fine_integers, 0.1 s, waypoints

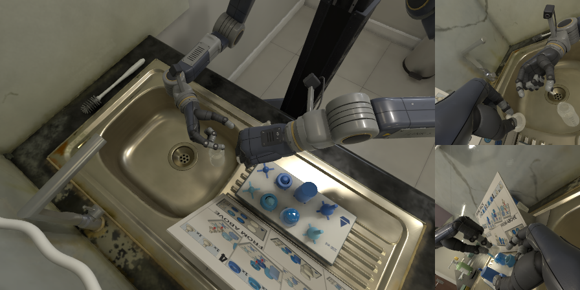R 545 13 284, -32 95 0, 95 32 0, 32, tips 15 14 125, 15 79 126, 7 43 74, -10 40 66, -22 39 59. L 557 92 316, 12 -18 -98, -67 71 -21, 0, tips 15 -36 125, 16 -55 126, 6 -45 65, -10 -42 58, -22 -42 52. Base. Camera 748 197 835, -28 -30 -91, -66 75 -4
54468,1315,28420,-9674,-13465,-9647,3188,1530,1446,12468,1516,7945,12550,662,4324,7394,-974,4018,6580,-2164,3876,5921,55664,9151,31627,-11268,28656,-3266,0,1535,-3611,12455,1599,-5522,12632,615,-4457,6482,-998,-4150,5804,-2164,-4167,5245,0,0,0

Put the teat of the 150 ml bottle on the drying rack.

52847,287,27145,-9934,-14106,-9337,3115,1536,1455,12470,1520,7950,12548,663,4325,7405,-980,4085,6533,-2121,3891,5906,56411,11155,30432,-12941,27997,-2499,33,1628,-4476,12219,1702,-4678,12368,614,-4466,6484,-1046,-4103,5885,-2085,-4087,5303,-14,-14,0
